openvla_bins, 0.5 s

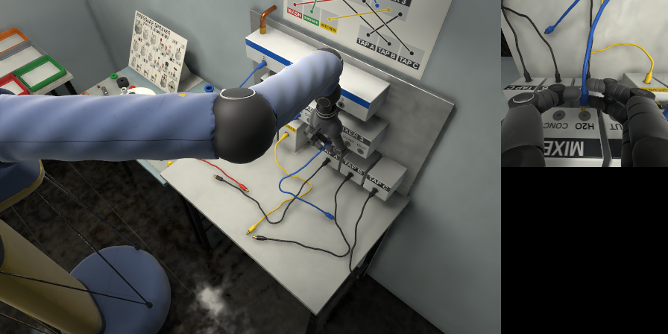R 250 -67 1206, 16 52 84, -68 -56 47, 7, tips 0 -17 158, 15 10 161, -15 15 160. Base. Camera 1961, -6 -60 -80

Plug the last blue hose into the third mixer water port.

132 122 134 128 125 128 0 128 128 128 128 128 128 128 128 128 128 128 128
